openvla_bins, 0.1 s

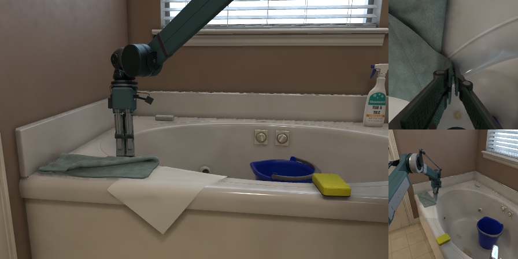R -233 69 1114, 0 100 9, -4 -9 100, 3. Camera 847, 0 -97 -23

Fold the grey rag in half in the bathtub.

130 120 120 135 121 128 2
